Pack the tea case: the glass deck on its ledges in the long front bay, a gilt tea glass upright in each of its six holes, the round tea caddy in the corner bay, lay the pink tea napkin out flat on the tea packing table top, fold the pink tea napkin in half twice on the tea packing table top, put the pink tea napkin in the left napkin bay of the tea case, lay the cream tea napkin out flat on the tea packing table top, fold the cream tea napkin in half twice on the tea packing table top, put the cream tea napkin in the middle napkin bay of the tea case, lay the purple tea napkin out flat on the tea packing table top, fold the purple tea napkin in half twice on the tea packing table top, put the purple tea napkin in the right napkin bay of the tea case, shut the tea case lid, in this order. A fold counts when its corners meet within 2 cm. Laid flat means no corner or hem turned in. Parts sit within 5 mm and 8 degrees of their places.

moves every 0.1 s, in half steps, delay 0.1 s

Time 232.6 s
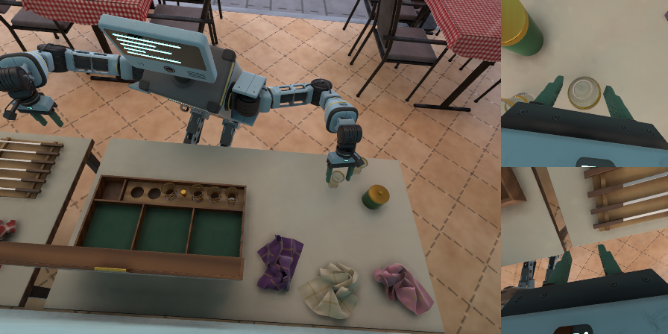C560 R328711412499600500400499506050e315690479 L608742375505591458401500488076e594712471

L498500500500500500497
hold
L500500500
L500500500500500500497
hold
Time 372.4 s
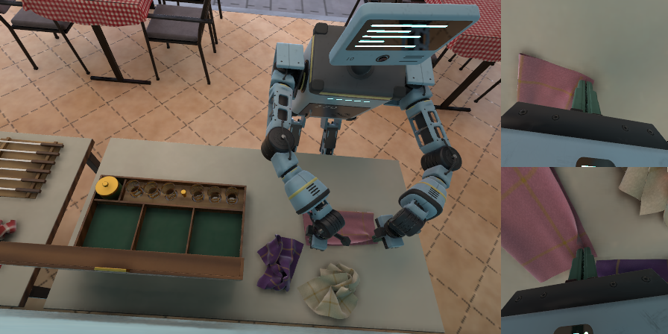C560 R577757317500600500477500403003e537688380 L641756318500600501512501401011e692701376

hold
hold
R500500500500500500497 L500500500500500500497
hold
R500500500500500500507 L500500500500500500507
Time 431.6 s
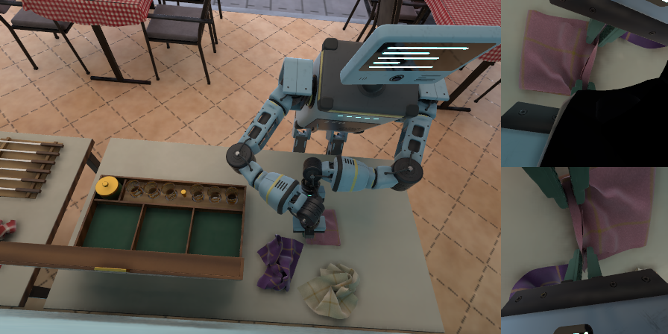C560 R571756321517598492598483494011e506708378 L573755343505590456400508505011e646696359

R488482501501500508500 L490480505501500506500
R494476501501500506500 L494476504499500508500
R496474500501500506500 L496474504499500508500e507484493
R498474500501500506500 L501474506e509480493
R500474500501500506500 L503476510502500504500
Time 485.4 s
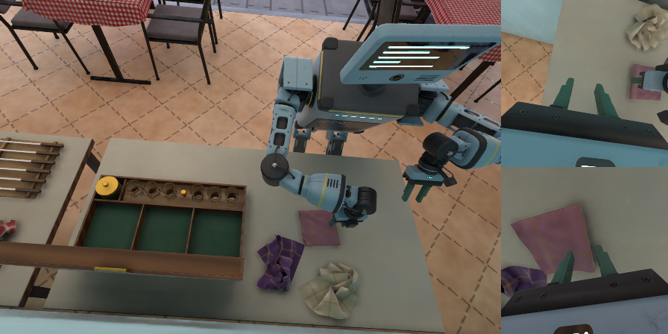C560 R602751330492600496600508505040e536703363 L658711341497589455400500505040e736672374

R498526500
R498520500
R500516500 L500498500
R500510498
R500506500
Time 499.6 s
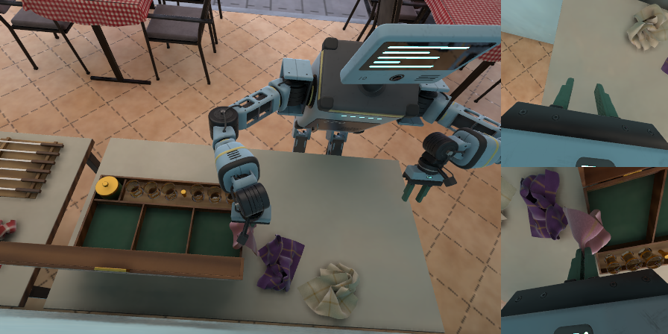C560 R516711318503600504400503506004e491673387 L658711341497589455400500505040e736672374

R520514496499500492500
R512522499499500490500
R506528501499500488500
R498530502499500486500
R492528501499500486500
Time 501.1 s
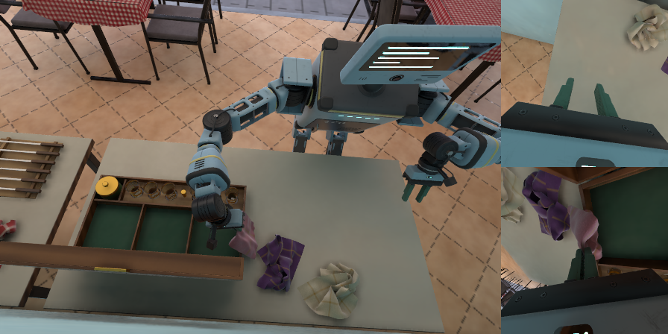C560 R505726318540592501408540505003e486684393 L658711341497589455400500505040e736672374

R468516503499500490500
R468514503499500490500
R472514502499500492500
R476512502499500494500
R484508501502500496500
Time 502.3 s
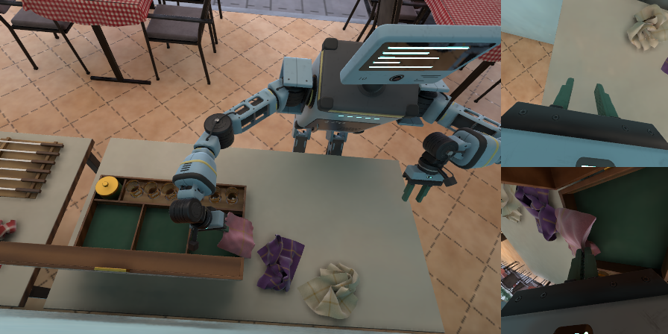C560 R495731319549587502413549505003e487687392 L658711341497589455400500505040e736672374

R498480500499500510500
R496470500499500514500e495474506
R496462500502500518500
R496458500502500520500
R494458501502500520500
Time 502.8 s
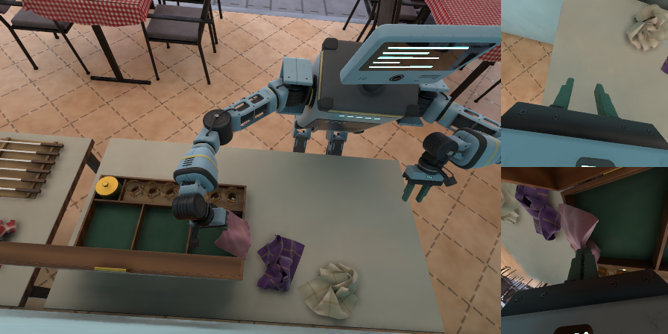C560 R494724319538592502408538505003e486681393 L658711341497589455400500505040e736672374

R488458501502500520500
R482464500500500518500
R476472500500500518500
R468480503498502518500
R464484503495502516500
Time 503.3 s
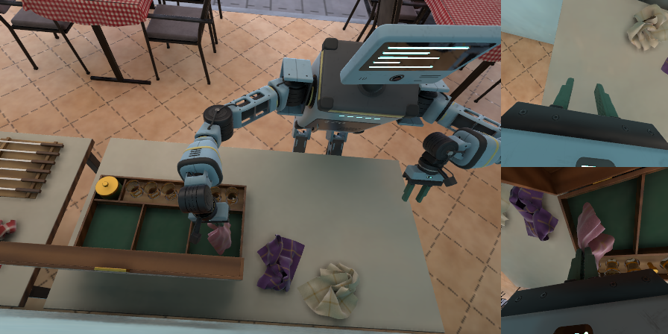C560 R489714319521598502402520506003e486676393 L658711341497589455400500505040e736672374

R458488504495500516500
R458488504496500518500
R458488504496500518500
R458490502495500516500
R456492502497500516500
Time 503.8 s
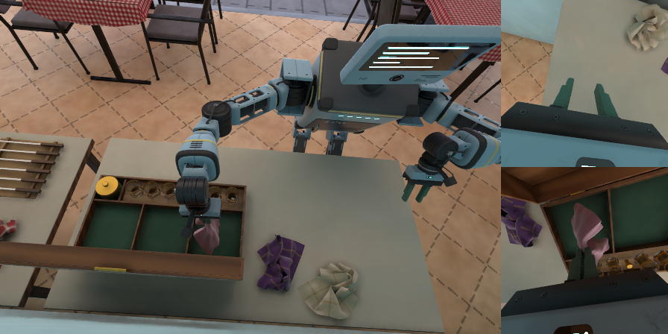C560 R478711320504600497400505506004e485674395 L658711341497589455400500505040e736672374

R456494502497502514500
R458498504499500512500e499492506
R456502504499500512500e499494506
R456502502499500512500e500494502
R456504504501500512500
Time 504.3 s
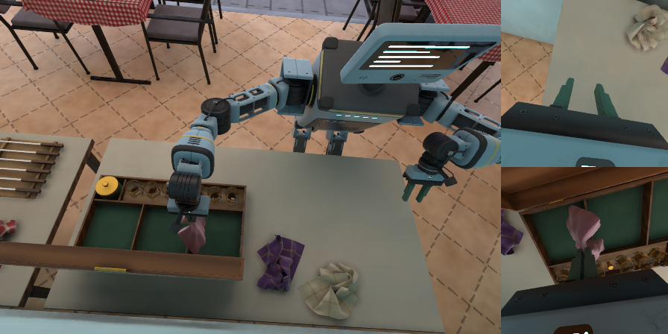C560 R466710320492600495401492506004e485673396 L658711341497589455400500505040e736672374

R456500502499500512500
R456502502499500512500
R456502504501500512500
R456502504501500512500
R456502502499500512500
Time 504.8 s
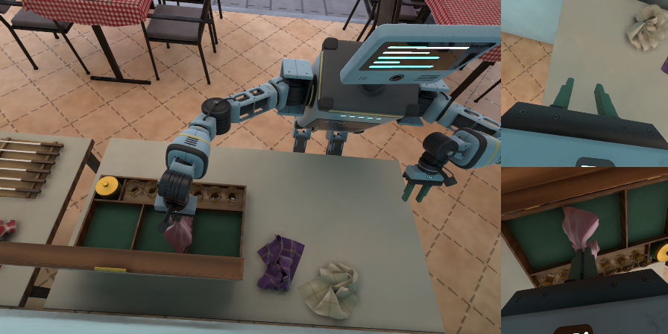C560 R455711321482598495402482506004e485672396 L658711341497589455400500505040e736672374

R456502502499500512500
R456502504499500512500
R456502504501500510500
R456502504501500510500
R458502502499500512500
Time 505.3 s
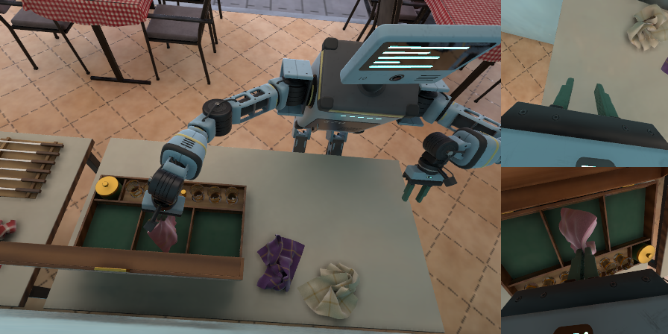C560 R442711322472596495404472506004e486672394 L658711341497589455400500505040e736672374

R456502504499500512500
R456502504499498512500
R460502503499498512500
R464508503499500512500
R474518500501500510500
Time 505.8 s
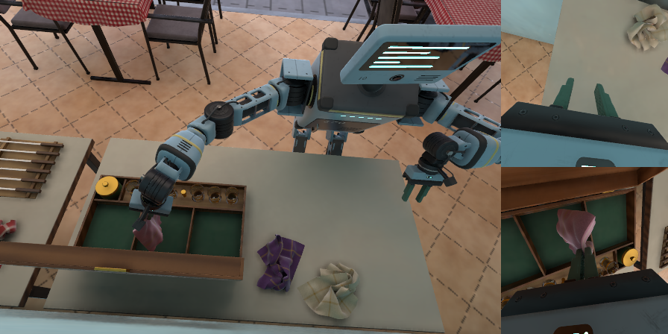C560 R431712323462592494408462505003e487673392 L658711341497589455400500505040e736672374

R484528499501500508500
R492536499501500508500
R496540498501500508500
R500542500499500506500e487512515
R504540502499500506500e485508517
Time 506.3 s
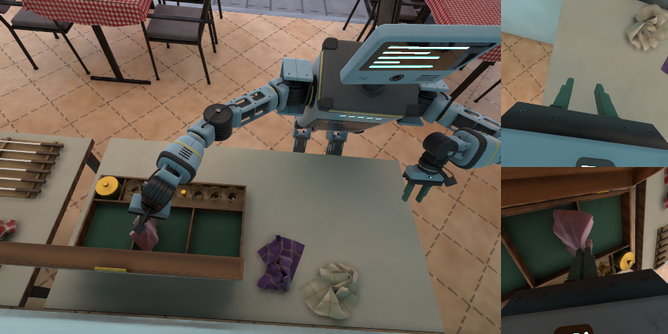C560 R426720322454589495411455505003e486677393 L658711341497589455400500505040e736672374

R512538501500502504500e489514513
R522540500504502504500e495518506 Le502502502
R528530498
R530526497502502502500
R530534499504502504500
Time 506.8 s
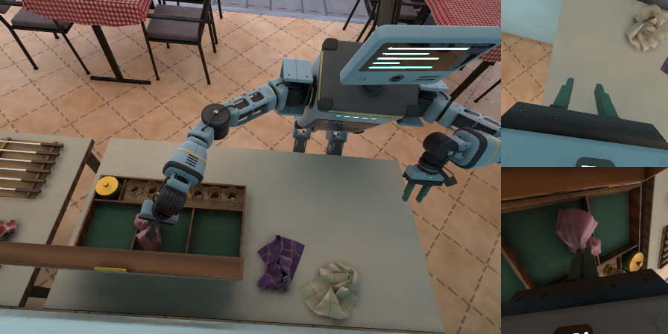C560 R431731322450587496413451506003e483681397 L658711341497589454400500505040e736671374

R530532497
R532532497504502502500
R532530497504502502500
R534528497502500504500
R532528499502502504500
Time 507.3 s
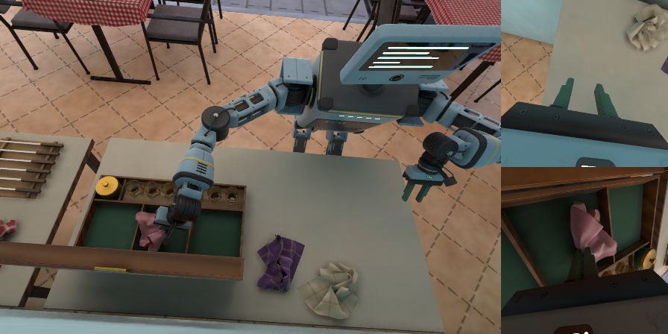C560 R439739322448586500415448505003e484684396 L658711341497589455400500505040e736671374

R534524499504502502500
R538516497
R538508497502502500500
R532504497502502500500
R524502498e503492494
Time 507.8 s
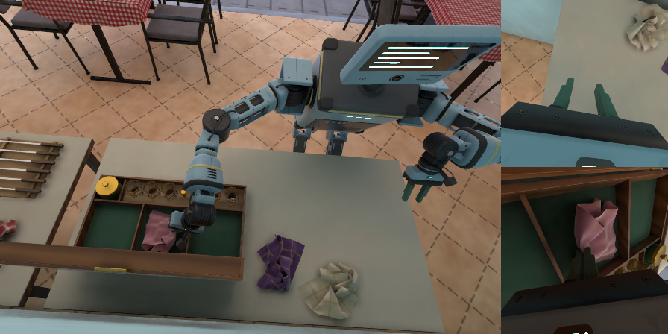C560 R450744321446584503416446505003e484686395 L658711341497589455400500505040e736671374

R514500499
R506498499
R502500500
hold
hold
R498492500
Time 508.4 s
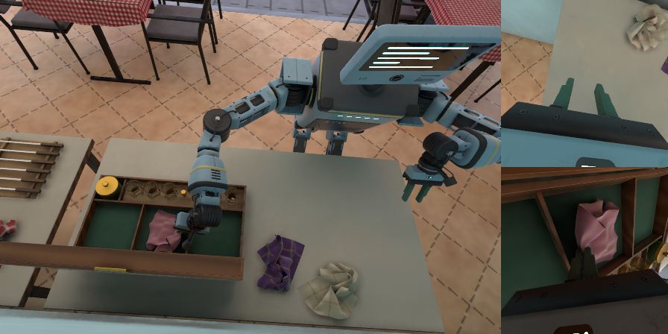C560 R453744321447584503416447505003e485685395 L658711341497589455400500505040e736671374

R496484500500500498500
R490470501497500492500
R486456501497500490500
R484444501497500488500
R484436499497498486500
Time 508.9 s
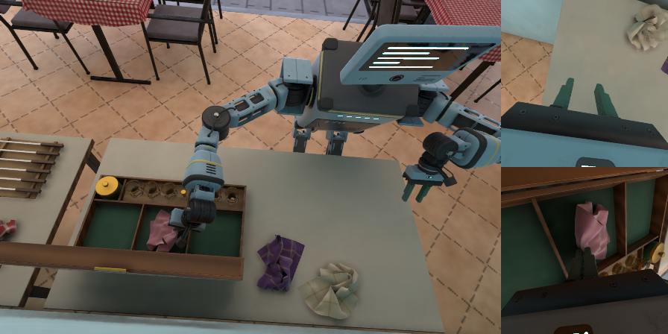C560 R450735321453588502412453506003e484681396 L658711341497589455400500505040e736671374

R486436501497498486500
R494438501497498486500
R504440500498500482500
R514442499498500480500
R524446498498500480500
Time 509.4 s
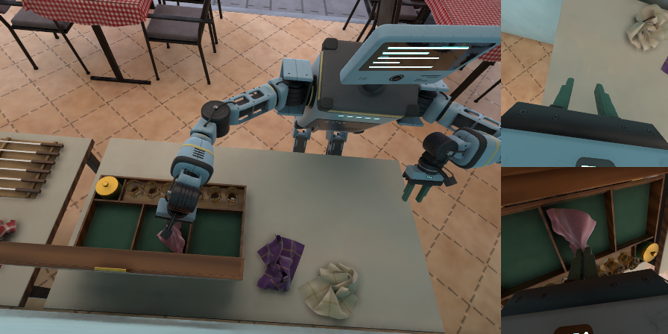C560 R450718321467595499406468506003e484675396 L658711341497589455400500505040e736671374

R534448497498500480500
R540452497498500480500e509476491
R544456496498500482500e509472489
R550466496501500486500
R554476497501500490500
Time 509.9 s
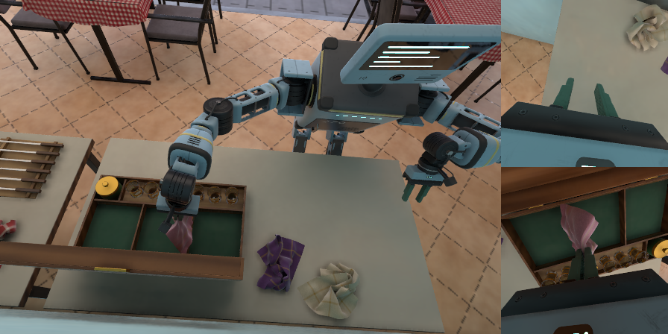C560 R461705321484599498401484506003e487670394 L658711341498589455400500505040e736671374

R560484497499500492500
R564496499
R568498496502500496500
R568498494501500494500
R568498494501500494500
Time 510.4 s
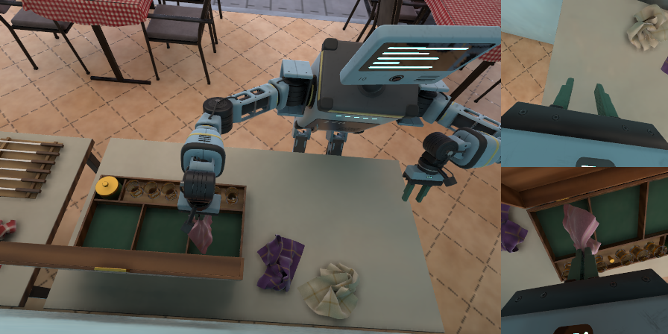C560 R477703320489599498401489506003e486670394 L658711341497589455400500505040e736671374

R568498496501500494500
R566500498502500496500e505498492
R566500498502500496500e506494496
R566498498501500494500
R564500499501500494500
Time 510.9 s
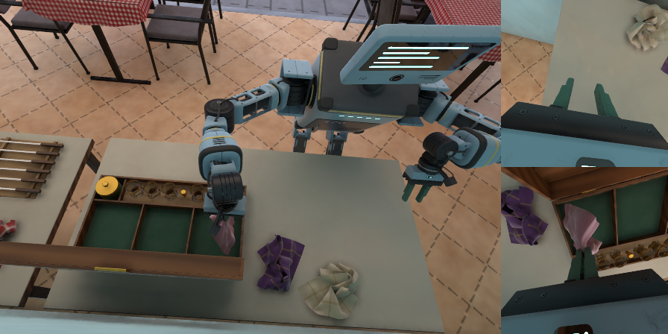C560 R497703319494600500400494506003e488669392 L658711341497589455400500505040e736671374

R564500499
R564498499500500496500
R566498500501500494500
R567500504501500494500
R563502509e506496496
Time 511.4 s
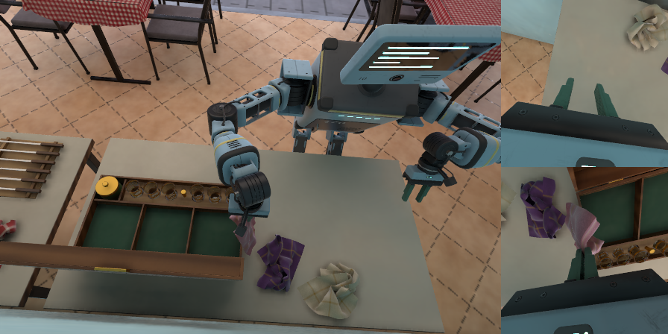C560 R515702319498600500400498506003e491670388 L658711341497589455400500505040e736671374

R561504515500500500500
R558506523500500504500
R553508528500500504500
R532506519
hold
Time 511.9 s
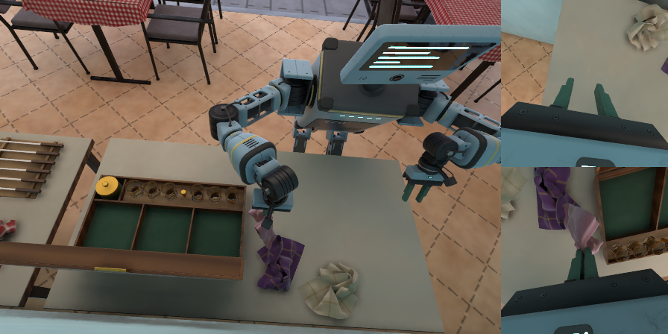C560 R529704325495600500400495506003e492670388 L658711341497589455400500505040e736671374

R500500500502500500500
hold
hold
hold
R502502502
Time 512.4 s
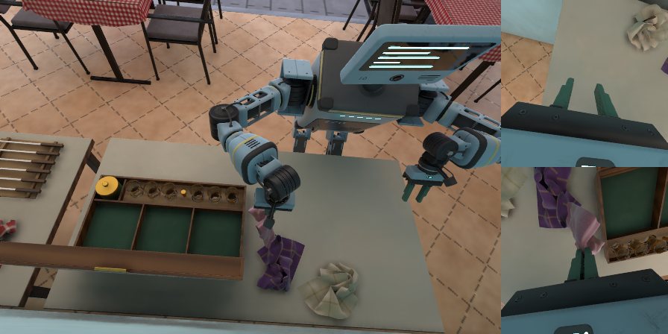C560 R529704325495600501400495506003e492670387 L658711341497589455400500505040e736671374

R521504514500500502500
R545508528500500504500
R555508535501500506500e504492498
R555510535501500506500e508478497
R555510535501500506500e511480493
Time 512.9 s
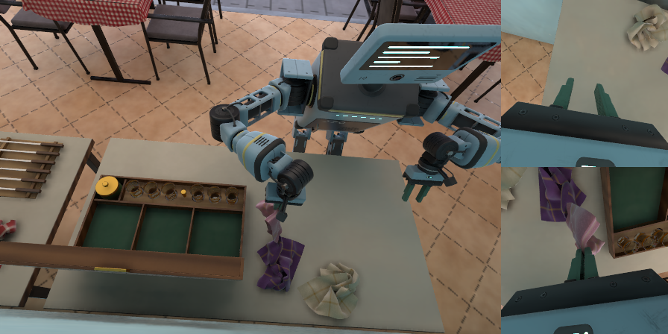C560 R539706331492600501401492506003e492669387 L658711341497589455400500505040e736671374

R555512535501500506500e513490489
R557512533500500504500e517492485
R555514533500500504500
R553518530501500506500
R550524526503500508500
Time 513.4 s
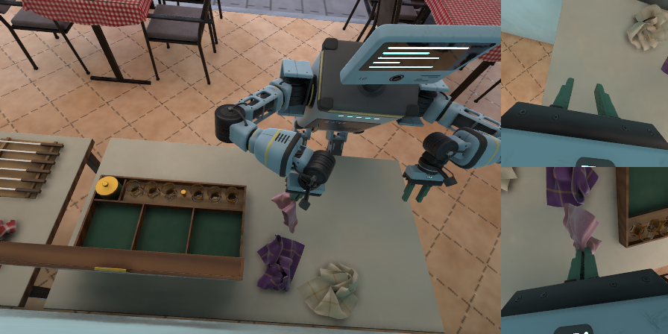C560 R555710342486599501401486506003e498666382 L658711341497589455400500505040e736671374

R546534518503500510500
R543542510501500510500
R543546506501500510500
R543548504501500510500
R544552502501500508500e549510466
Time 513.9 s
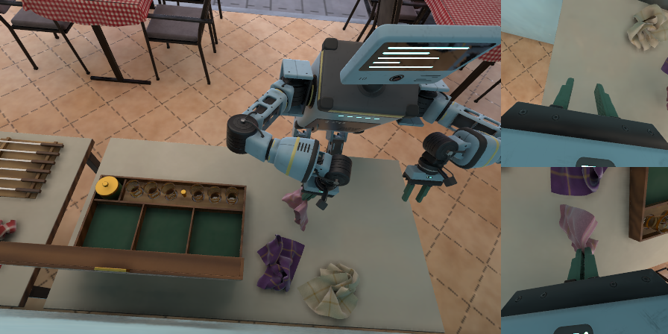C560 R567721345476597502403476506003e508669373 L658711341498589455400500505040e736671374

R546552500501500506500
R548548498
R548546498
R550544498
R552544498
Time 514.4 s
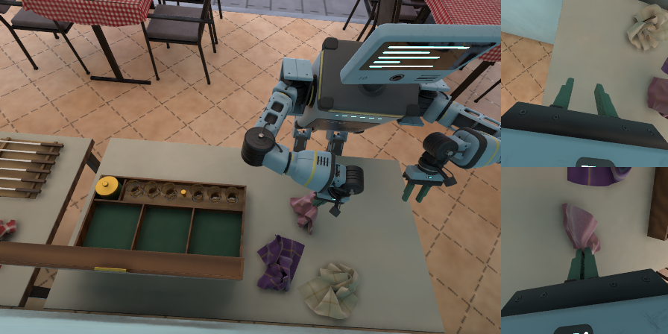C560 R580735345473596503404473506003e521674366 L658711341498589455400500505040e736671374

R552544496
R552544496
R550542498
R550542498e545520486
R550538500500500498500e545518488
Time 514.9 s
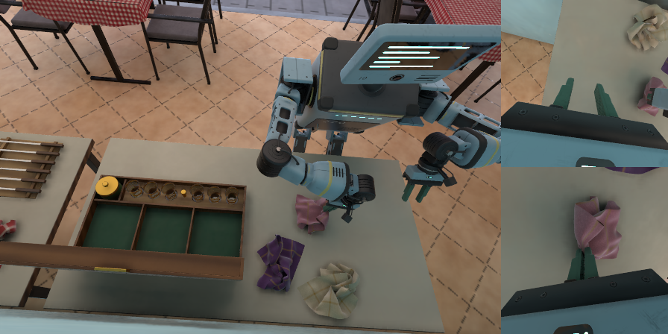C560 R594747344473596503404473506003e534681361 L658711341497589455400500505040e736671374

R554532499500500496500e545518490
R558522497497500492500
R562518497497500490500
R558514495499498492500
R552510496499498492500
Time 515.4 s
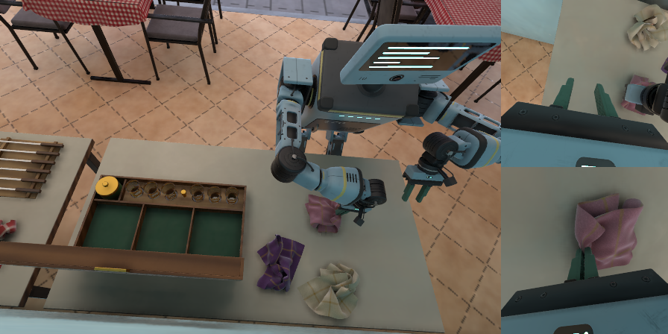C560 R610753343479598502402479506004e547686359 L658711341498589455400500505040e736671374

R536506497499500494500
R520504498
R510502499500500498500
hold
hold
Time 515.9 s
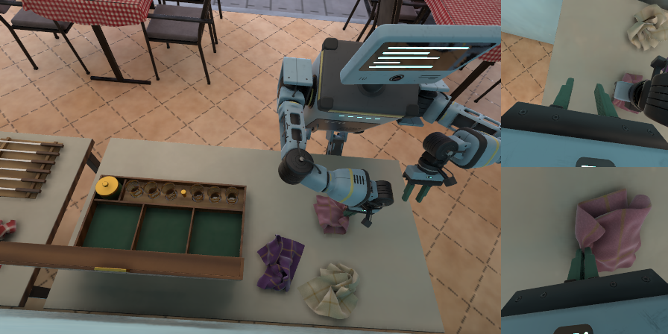C560 R616754343482598502402482506004e551688358 L658711341497589455400500505040e736671374

hold
R500500500500500500536
hold
hold
hold
hold
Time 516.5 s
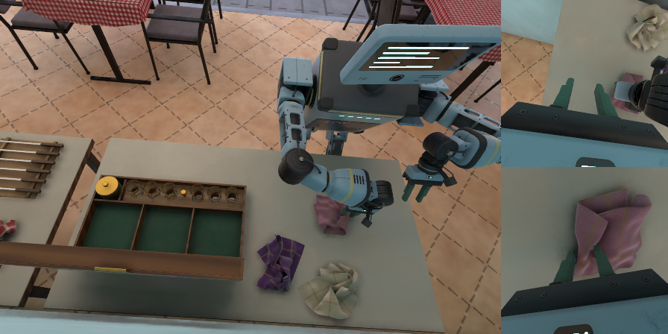C560 R616754343482598502402482506040e551688358 L658711341497589455400500505040e736671374

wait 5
R498496500
R498488500500500498500
R498476498499500494500
R498460498499500490500
R490450497499500490500e468472503
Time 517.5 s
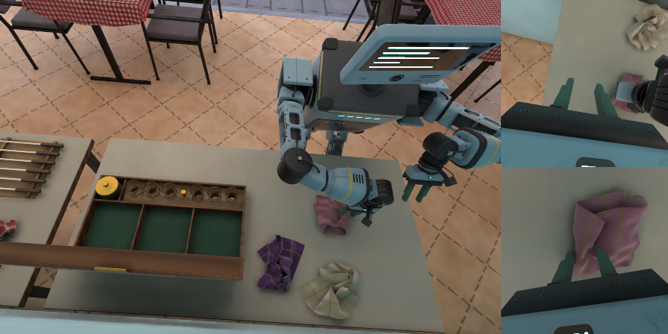C560 R616750343485599501401485506040e547685359 L658711341497589455400500505040e736671374

R477450494499500490500e462470503
R461460491499500492500 L496502500
R445472489 L490504501502500500500
R435480486500500496500 L478506500506500499500
R430484484 L466514499510500499500
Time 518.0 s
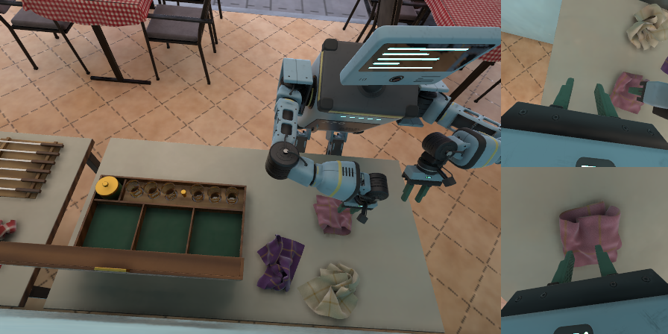C560 R607740341491600500401491506040e537681360 L657711341497589455400500505040e735671373

R428484484502500498500 L454518498512500499500
R427482486502500498500e436486526 L444522499512500499500
R429482486500500498500 L440524501514500499500
R431482486500500498500 L440524503514500499500
R429484486500500498500 L440526503514500501500
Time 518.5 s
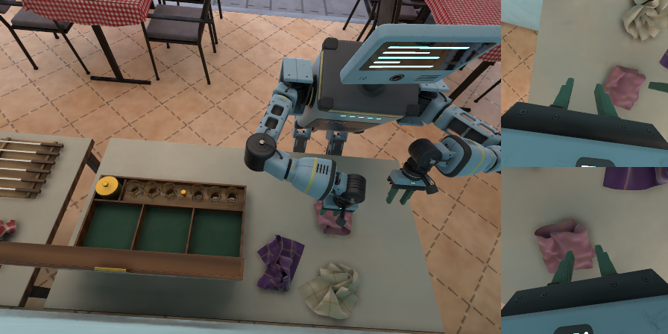C560 R588735336495600501400495506040e519678366 L644716340498594465400500505040e722671363

R427480486500500496500 L438524501514500501500
R429480486 L438522501514500499500
R429482486500500498500 L440522503514500499500e438508477
R433484486500500498500e459492532 L444522501514500501500e446506482
R441484487500500498500 L450518500512500501500
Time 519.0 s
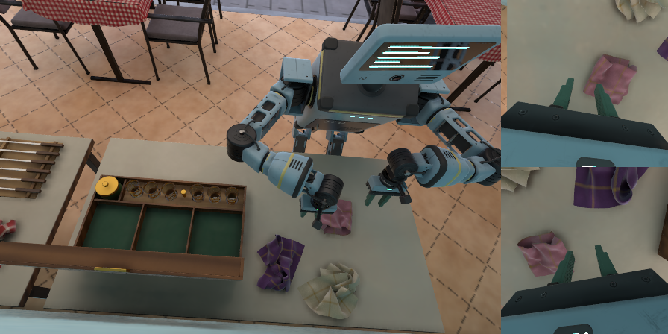C560 R566729332498600501400498506040e502677376 L626724341499598480400500505040e702675354

R453486490 L460512499508500499500
R469494495 L474508500506500499500
R484498497 L486504499
R494498499500500500500
hold
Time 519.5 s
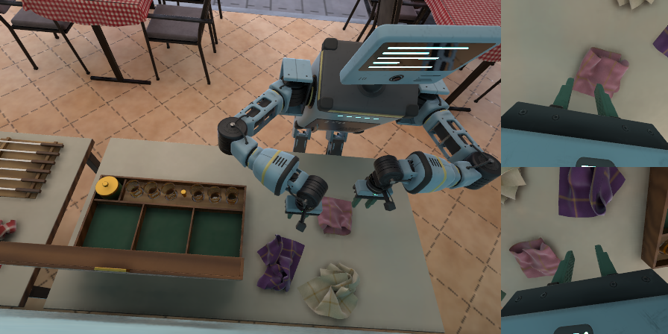C560 R557727330499600501400499506040e498677380 L618726341499599486400500505040e695676353

hold
hold
B496500500
B483500500
B468500501
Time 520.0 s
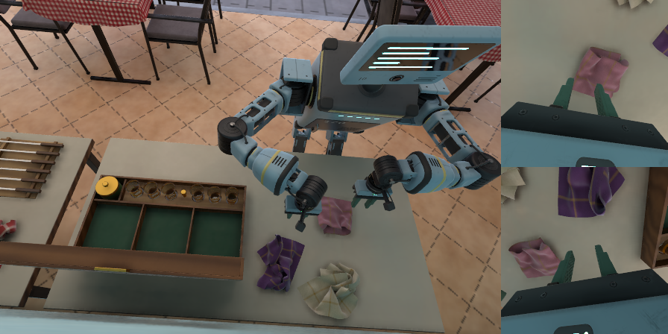C560 R557728332499600501400499506040e499677382 L618727342499599487400500505040e695676356

L501496510 B460500501
B462500501
B474500501
hold
R499506490
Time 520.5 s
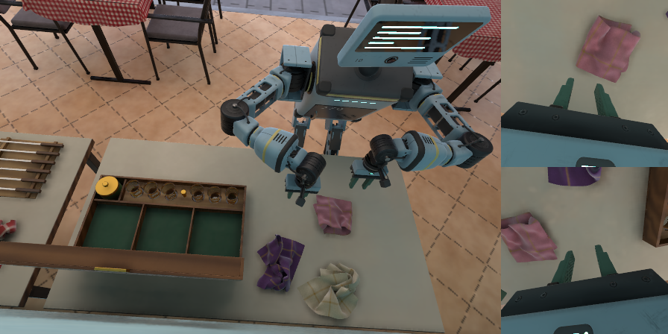C560 R558726349499600500400499505040e500677398 L619726360499599485400500504040e697676372

hold
hold
hold
hold
hold
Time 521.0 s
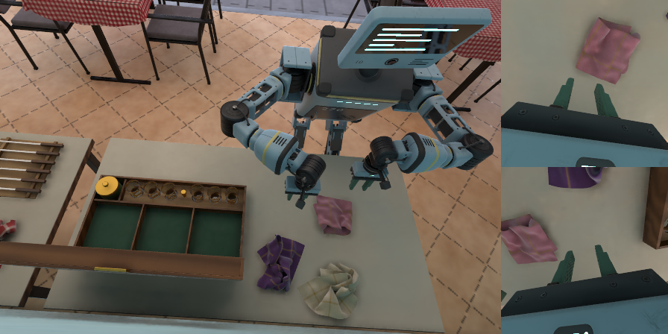C560 R558727348499600500400499505040e500677397 L619726359499599486400500504040e696676371

R498500498 L494504501
R496500498500500500503 L488510503502500500503
R494500495 L480516504502502498500
R491500491500500500495 L472524502502502498497
R487500489 L462530503504502498500
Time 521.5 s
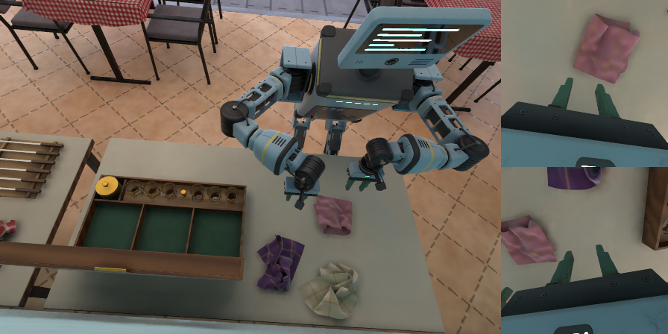C560 R557727347499600501400499505038e500677397 L615730359500599487400501505037e692678370

R485500487 L458536506506502499500
R485500487 L455538508506504499500
R485500487 L454536506504504498497
R485500487 L456536504504502498507
R487500487500502500497 L458536502504502498500
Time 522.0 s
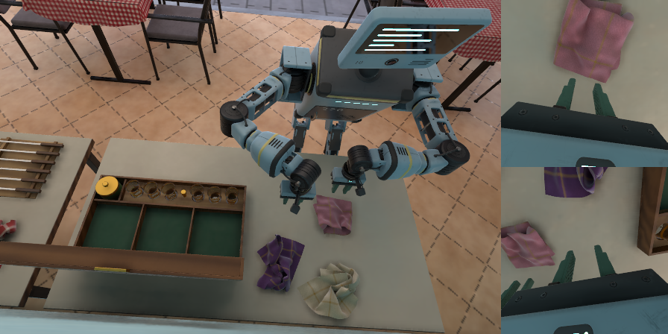C560 R553727343499600501400499505038e499677398 L603740360502600492400502508034e679684369

R487498487 L458536504504504498500
R485498489 L458534508504504500500e452514504
R485500489 L464538507504502500500
R485500487 L474542504502502500503
R489500489 L484542501
